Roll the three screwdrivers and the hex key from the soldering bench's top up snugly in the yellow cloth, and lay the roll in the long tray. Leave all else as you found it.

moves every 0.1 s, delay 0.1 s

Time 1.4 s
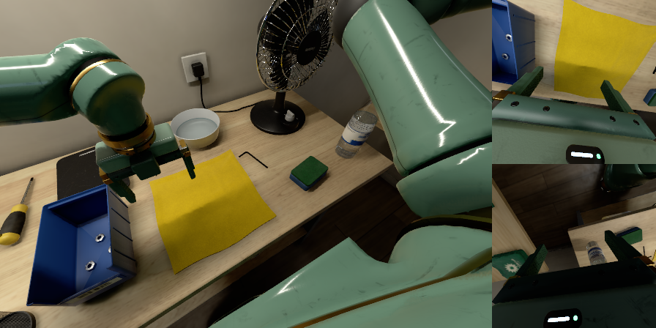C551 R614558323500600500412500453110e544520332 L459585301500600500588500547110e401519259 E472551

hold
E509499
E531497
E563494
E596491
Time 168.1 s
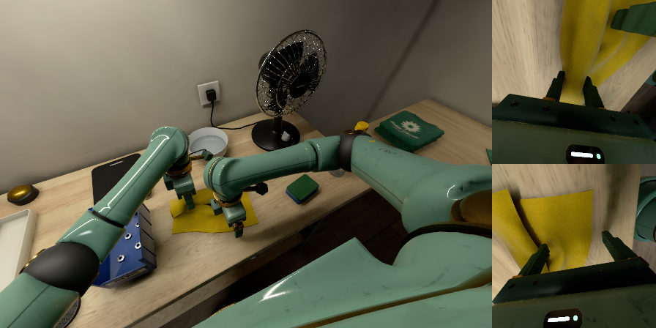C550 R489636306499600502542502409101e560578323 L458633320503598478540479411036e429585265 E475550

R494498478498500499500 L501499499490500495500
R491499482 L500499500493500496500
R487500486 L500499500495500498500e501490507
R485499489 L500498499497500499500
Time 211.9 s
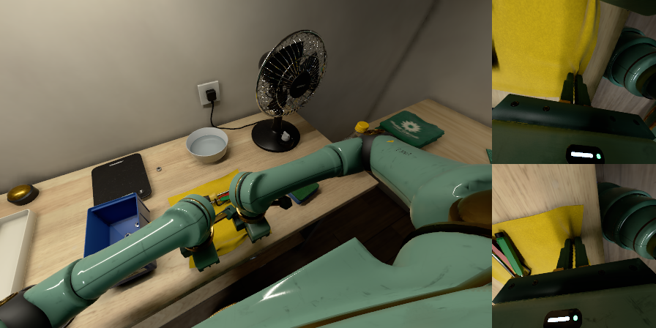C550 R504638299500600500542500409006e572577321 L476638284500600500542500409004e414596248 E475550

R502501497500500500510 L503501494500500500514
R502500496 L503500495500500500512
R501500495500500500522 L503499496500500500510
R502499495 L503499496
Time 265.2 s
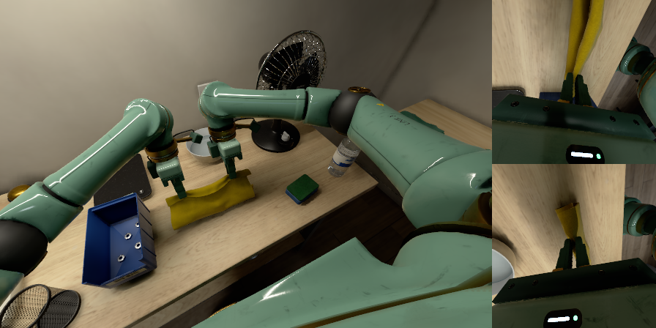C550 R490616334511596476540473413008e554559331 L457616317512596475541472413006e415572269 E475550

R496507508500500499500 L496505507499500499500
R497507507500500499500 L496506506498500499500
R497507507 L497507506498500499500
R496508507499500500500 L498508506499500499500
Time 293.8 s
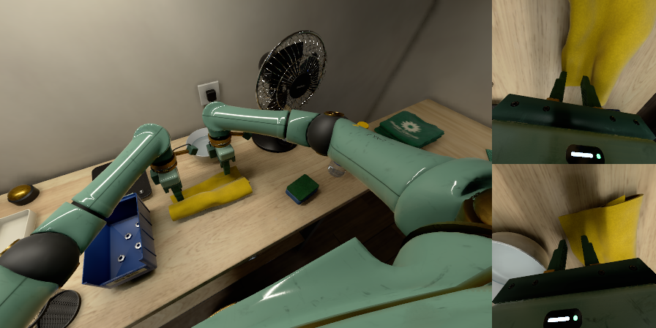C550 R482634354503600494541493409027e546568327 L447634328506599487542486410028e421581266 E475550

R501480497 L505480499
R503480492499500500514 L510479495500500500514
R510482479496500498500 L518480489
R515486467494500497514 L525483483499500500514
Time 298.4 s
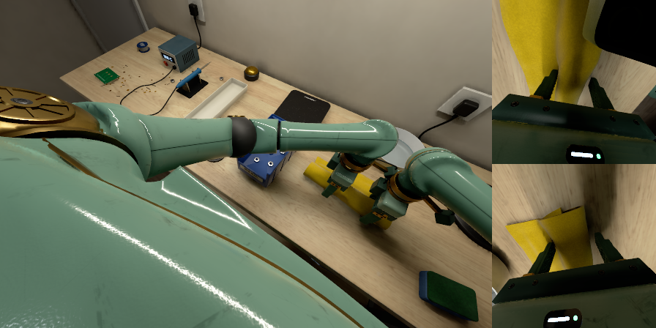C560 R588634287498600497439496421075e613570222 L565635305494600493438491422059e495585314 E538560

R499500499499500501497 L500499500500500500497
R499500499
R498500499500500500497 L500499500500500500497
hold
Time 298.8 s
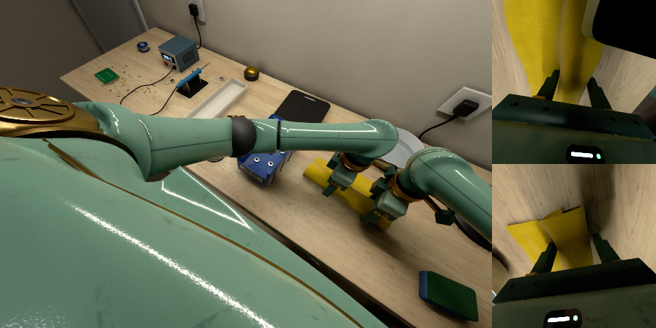C560 R588634287497600496438495421066e613570222 L565635305494600493438491422051e495584314 E538560

R499500498500500500497 L501500500500500500497
R499501499
R500501499500500500497 L500499500500500500497
hold
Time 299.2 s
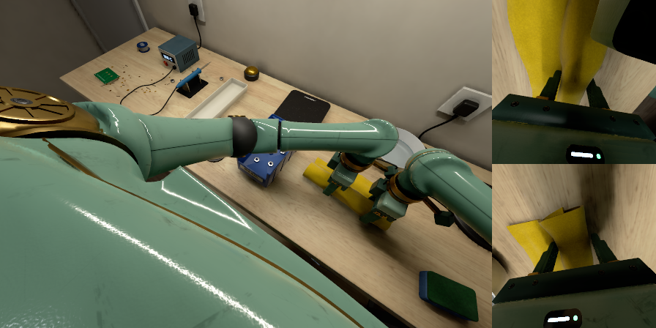C560 R587635287497600496438495422060e613570221 L565635305494600493438491422045e496584314 E538560

R499499500500500500497 L500499500500500500497
R499499500
R500500500500500500497 L499500500500500500497
R500500499
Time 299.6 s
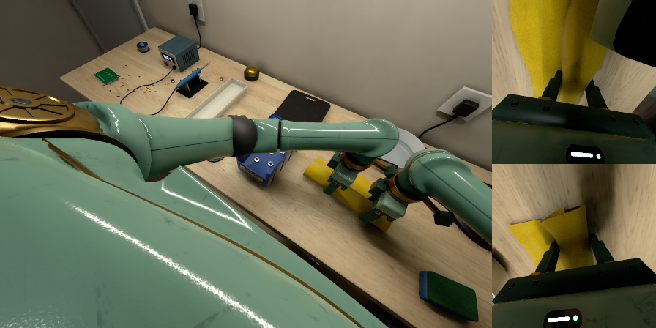C560 R587634287497600496438495422055e613570221 L565634305494600493438491422042e496584314 E538560

R499500499500500500497
L500499499
R499499500500500500497
hold
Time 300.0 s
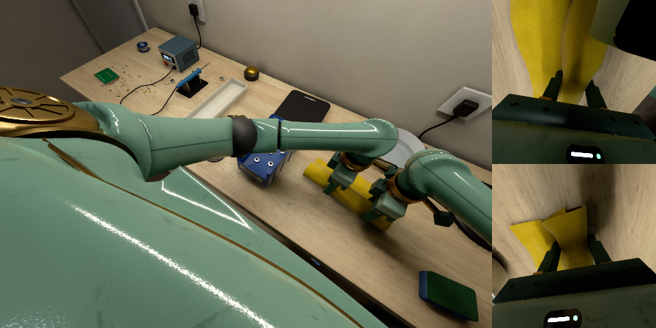C560 R587635287497600496438495422050e613570221 L565635305494600493438491422042e496584314 E538560

R500500499500500500497
R500500499
R499500500500500500497 L500500500
hold
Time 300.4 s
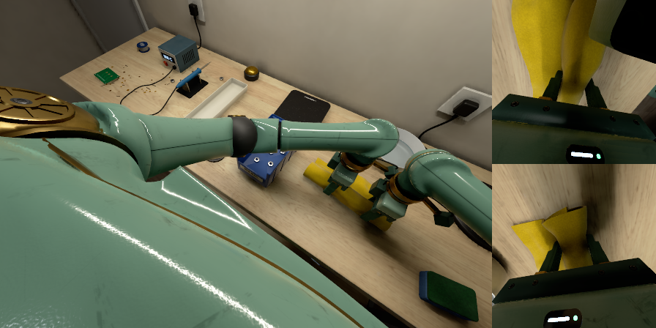C560 R587635287497600496438495422045e613570221 L565635305494600493438491422042e496584314 E538560

R500500499500500500497
hold
R500500499500500500497
hold
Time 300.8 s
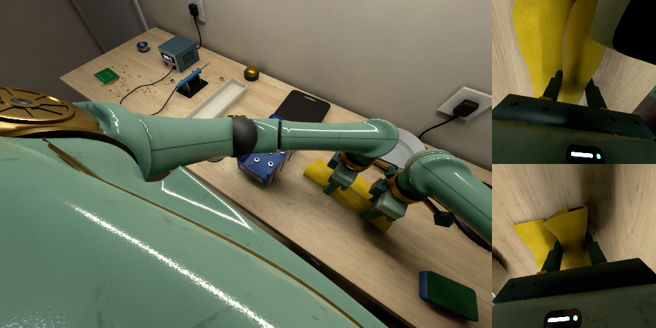C560 R587635287497600496438496422043e613570221 L565635305494600493438491422042e496584314 E538560

hold
hold
hold
hold
hold
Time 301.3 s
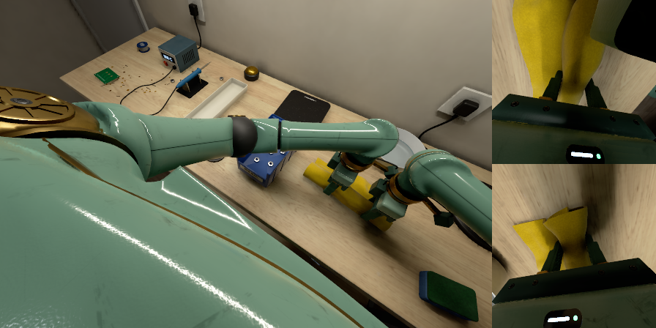C560 R587635287497600497438496422043e613570221 L565635305494600493438491422042e496584314 E538560

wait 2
R499499500500500500496 L500499500501499500496
hold
L500500500500500499500
R499500499499500501496 L500500500
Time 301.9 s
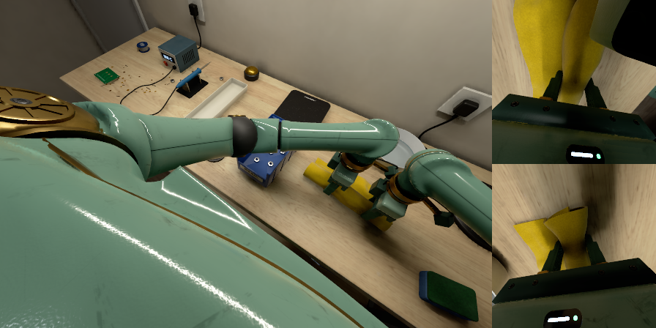C560 R587634287498600497438496422040e613570221 L565634305494600493438491422041e496584314 E538560

hold
R499500500 L500499500
R499499500500499500496 L499497500
R499497499 L499495500
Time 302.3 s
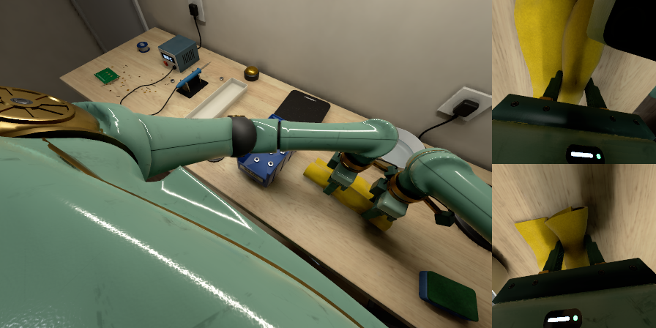C560 R587634287497600496438495422037e614570222 L565634305495600493438491422041e495584315 E538560

R499495499500500500496 L500494500
R500493500 L500492500
R500492500500500500496 L500490500
R500490500 L500489500
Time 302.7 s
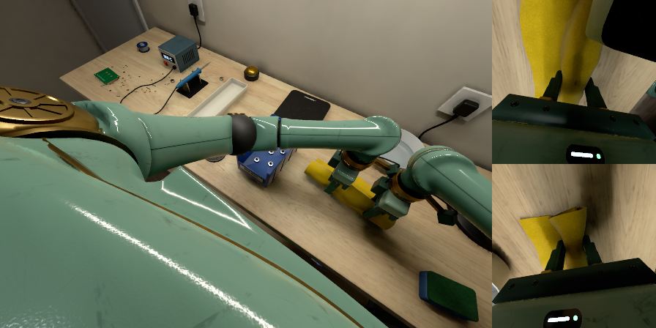C560 R587631287497600496438495422030e614568222 L565631305495600493438491422041e496583316 E538560

R500487500500500500496 L500487499e502497501
R500485500 L499485499
R499484499500500500496 L499484499
R499484500 L499483500
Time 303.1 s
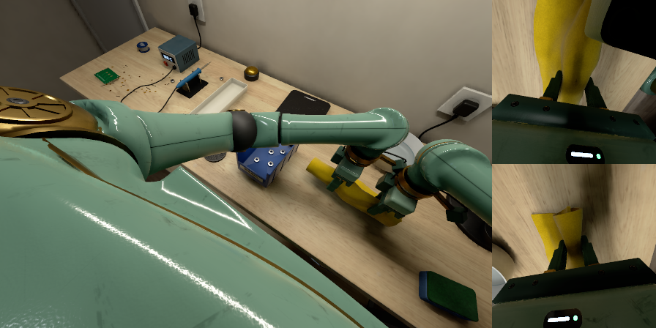C560 R587626287497600496438495422024e616565222 L564626305495600493439492422041e496581317 E538560

R499484500500500500496 L499483500
R500485499 L500484500
R500486499 L500486500
R499489499 L500488500
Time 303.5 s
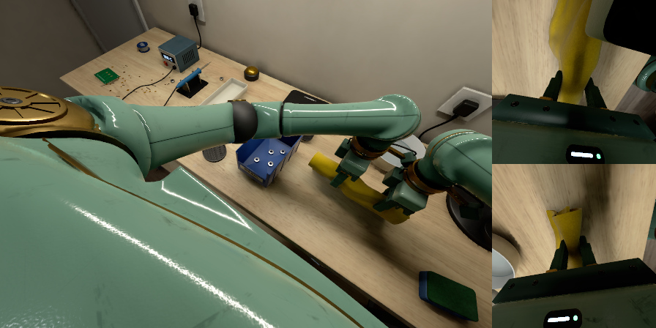C560 R587619287497600496438496422022e617561222 L564619305495600493438492422041e497577320 E538560

R499492499499500500496 L500490500
R499494499 L500493500
R500495500 L499496499
hold
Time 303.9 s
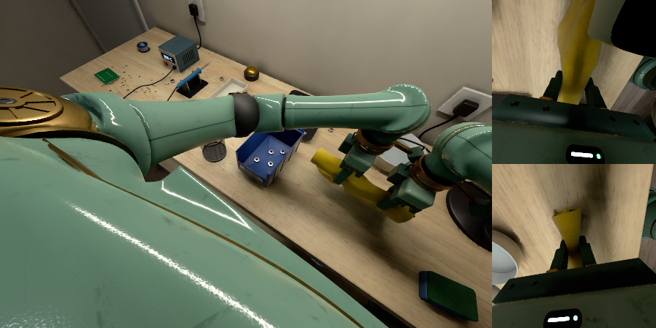C560 R587616287497600496438495422022e618559223 L565615305495600493438491422041e497575321 E538560

hold
L500499500
hold
hold
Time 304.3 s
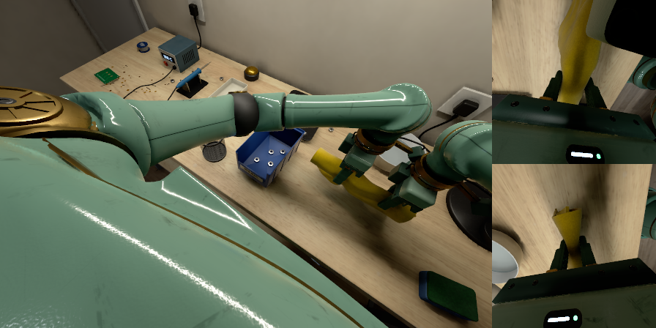C560 R587616287497600496438495422022e618559223 L564615305495600493438491422041e497575321 E538560

hold
hold
hold
hold
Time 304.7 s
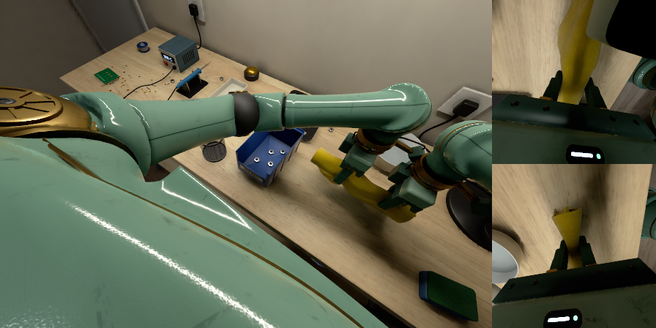C560 R587616287497600496438495422022e618559223 L565615305495600493438491422041e497575321 E538560

hold
hold
R500493501 L499493499
R500486501 L499486499
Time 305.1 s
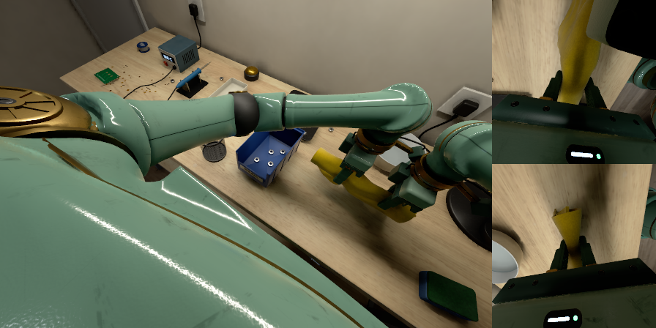C560 R587616287497600496438495422022e618558223 L564615305495600493438491422041e497574322 E538560

R499479501 L499479499
R499473500 L499474499
R500468499 L500468499e505478508
R500467499 L500466499
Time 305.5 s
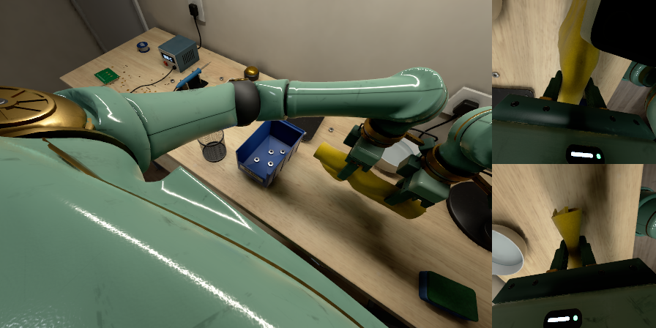C560 R587606287497600496438495422022e619551224 L564605305495600493439492421041e499566326 E538560

R499470499 L500470500
R499475499 L499475501
R500481500 L500480501
R501486500e501495500 L501486500
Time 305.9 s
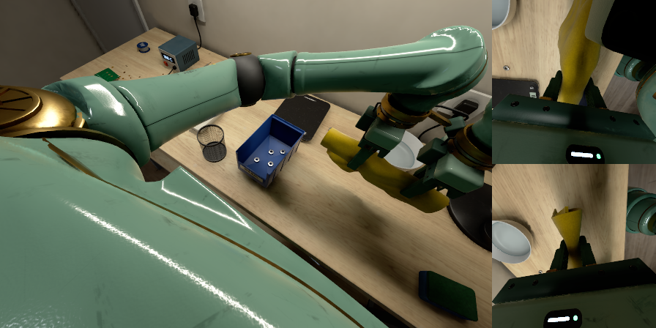C560 R587594287497600496438495422022e620543224 L564593305495600493438492422041e500556329 E538560

R501492499 L500492499
hold
hold
hold
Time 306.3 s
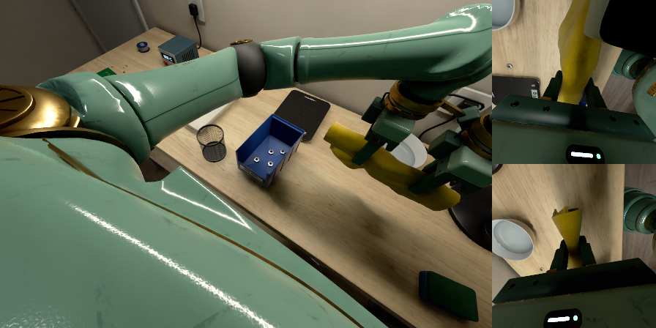C560 R587591287497600496438495422022e620543224 L564590305495600493439491422041e501555329 E538560

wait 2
B500501500
B500503500
B500504500
B499504500
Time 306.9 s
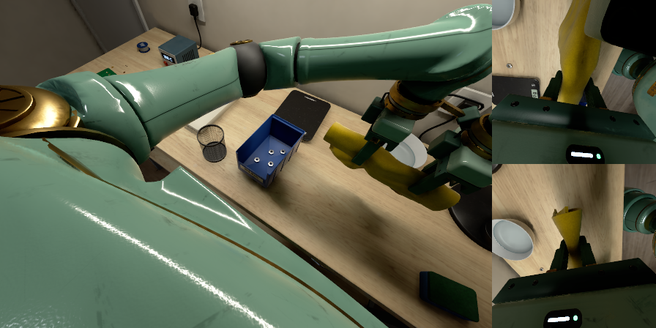C560 R587591287497600496438495422022e620543225 L564590305495600493439491422041e500555329 E538560

L500499500 B499505500
B500506500
R499499500 B500507500
B499508500
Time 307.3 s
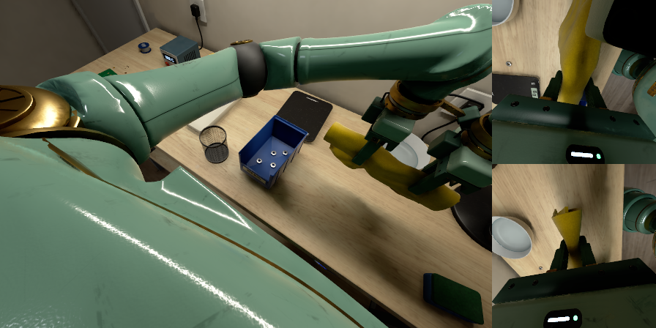C560 R587591287497600496438495422022e620543225 L565590305495600493438491422041e500555330 E538560

B499508500
B499509501
B499510501
B500510500
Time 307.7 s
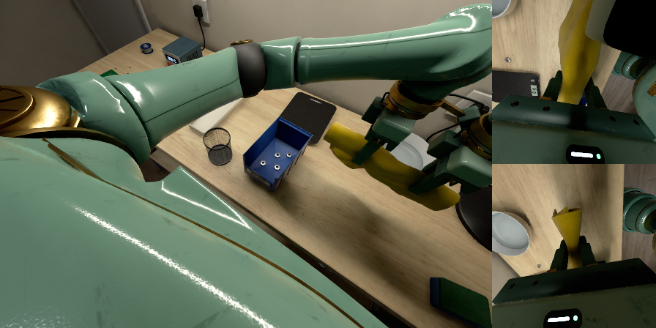C560 R587591287497600496438495422022e620543225 L565590305495600493438491422041e500555330 E538560

B500510500
B499510500
B499510500
B499511500
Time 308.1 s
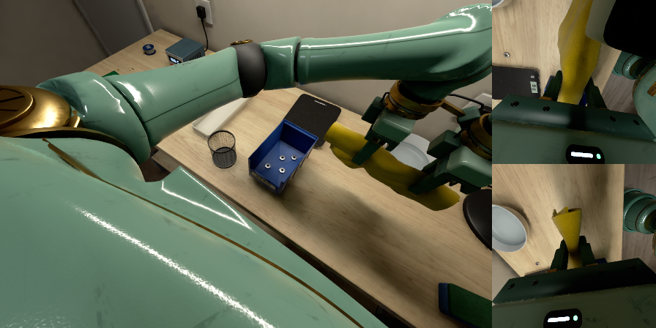C560 R587591287497600496438495422022e620543225 L565590305495600493438491422041e500555329 E538560

B499511500
B499510500
B499510500
B499509500
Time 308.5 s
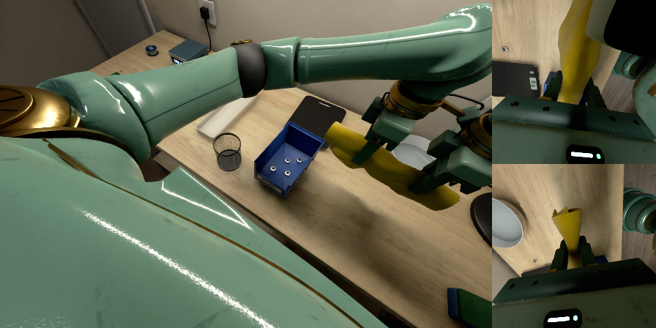C560 R587591287497600496438495422022e620543225 L565590305495600493438491422041e500555329 E538560

B500508500
B500508501
B499508501
B499507500
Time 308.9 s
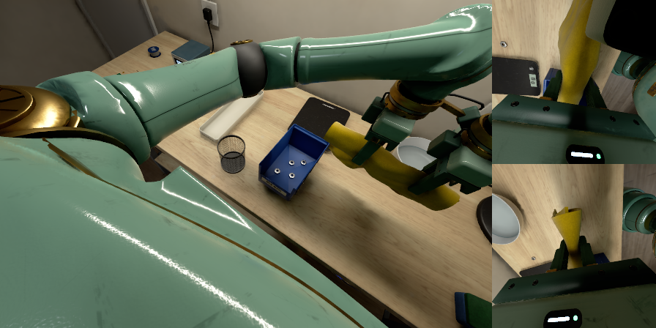C560 R587591287497600496438495422022e620543224 L565590305495600493438491422041e500555329 E538560

L499499499 B500506500
B500505500
B499505500
hold
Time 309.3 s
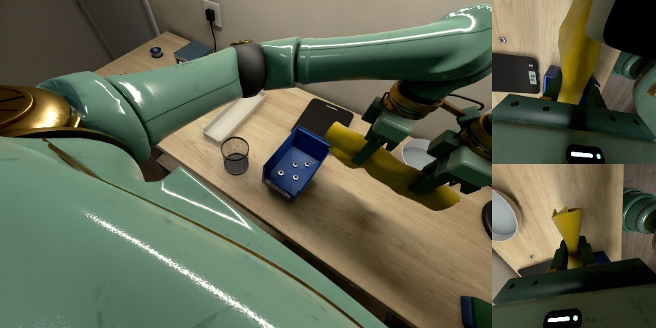C560 R587591287497600496438495422022e620543224 L565590305495600493438491422041e500555329 E538560

B500502500
hold
hold
B500501500
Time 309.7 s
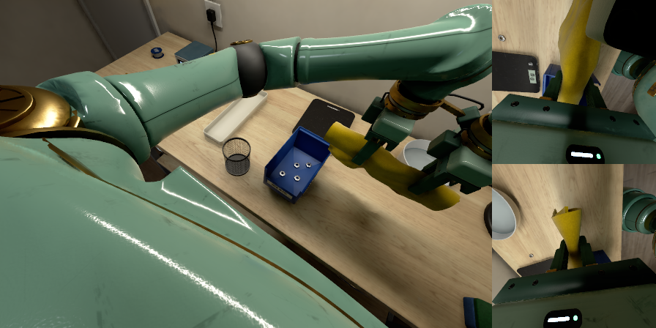C560 R587591287497600496438495422022e620543224 L565590305495600493438491422041e501555329 E538560

B500502500
B500503500
B500504500
B499505500
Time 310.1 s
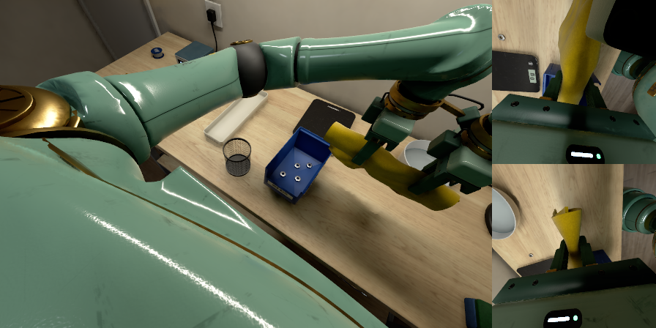C560 R587591287497600496438495422022e620543225 L565590305495600493438491422041e500555329 E538560

B499506500
B500507500
B500507500
B499508500
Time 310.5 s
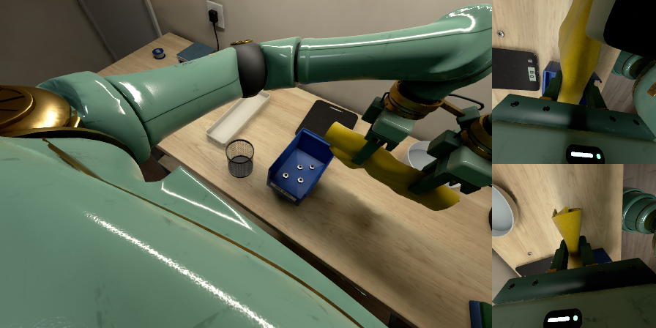C560 R587591287497600496438495422022e620543225 L565590305495600493438492422041e500555329 E538560

B499509500
B499509500
B499510501
B499510501
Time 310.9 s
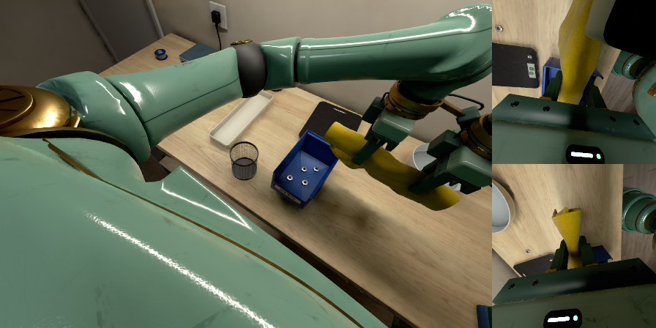C560 R587591287497600496438495422022e620543225 L565590305495600493438491422041e500555330 E538560

B499510500
B500511500
B500511500
B499510500
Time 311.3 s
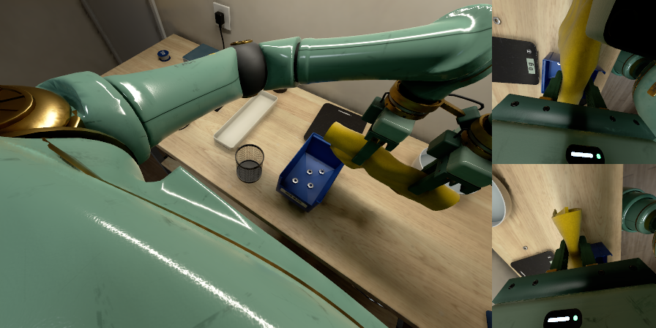C560 R587591287497600496438495422022e620543225 L565590305495600493438491422041e500555330 E538560

B499510500
B499510500
B499510500
B499509500
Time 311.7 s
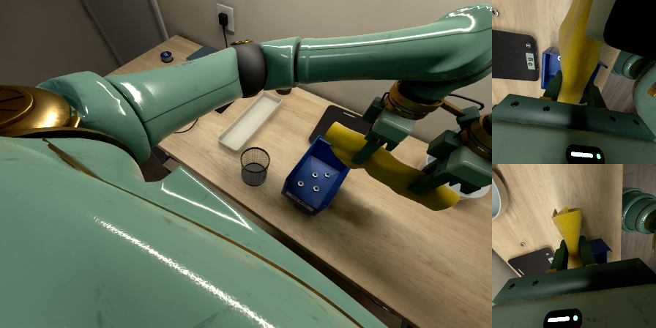C560 R587591287497600496438495422022e620543225 L565590305495600493438491422041e500555330 E538560

B499508500
B500508501
B500507501
B499506500
